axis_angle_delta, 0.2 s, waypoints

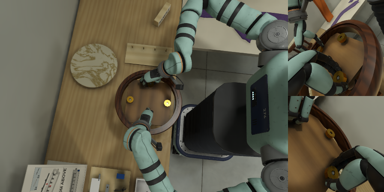R 472 -88 986, -1 1 -100, 98 19 -1, 21, tips 11 22 104, 20 56 106, 6 56 104. L 470 69 986, 1 0 -100, 15 99 1, 22, tips 14 -22 104, 19 -56 105, 5 -56 105. Base. Camera 484 191 1841, 1 -25 -97, -99 -11 2

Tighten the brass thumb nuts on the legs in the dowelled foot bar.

right position: 0.1 0.0 0.0; rotation: -0.02 -0.02 -1.00 23.5; gripper: 0.7; thumb: 0.3 1.4 -0.4; index: -0.1 -0.8 -0.2; middle: 0.0 -0.4 -0.2
left position: -0.1 -0.2 0.0; rotation: 0.00 0.02 -1.00 24.0; gripper: 0.7; thumb: 0.0 -1.4 -0.4; index: -0.1 0.5 -0.1; middle: 0.0 0.6 -0.2
base: 0.0 0.0 0.0
